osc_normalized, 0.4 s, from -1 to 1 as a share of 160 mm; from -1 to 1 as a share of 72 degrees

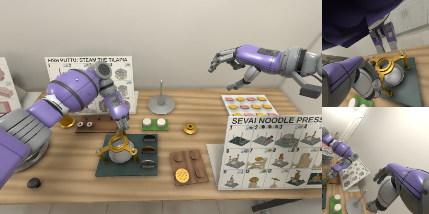R 449 -183 362, 32 38 -87, 56 66 50, 60, tips 15 10 124, 24 85 125, 7 85 125, -10 40 66. L 446 167 125, 0 0 -100, 78 63 0, 25, tips 17 -25 124, 23 -64 125, 6 -66 125, -10 -44 55. Base. Head 0 48. Camera 98 0 621, 67 0 -74, 0 -100 0

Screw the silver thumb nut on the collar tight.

[0.000, 0.000, 0.000, 0.000, 0.000, 0.000, -0.24, 0.000, 0.000, 0.000, 0.000, 0.000, 0.000, 0.000, 0.000, 0.000, 0.000, 0.000, 0.000, 0.003, 0.000, -0.001, 0.006, 0.000, 0.625, 0.22, -0.002, 0.056, 0.001, 0.000, -0.045, 0.000, 0.000, -0.037, 0.000, 0.000, 0.003, 0.030, 0.000, 0.000, 0.000, 0.000, 0.000]
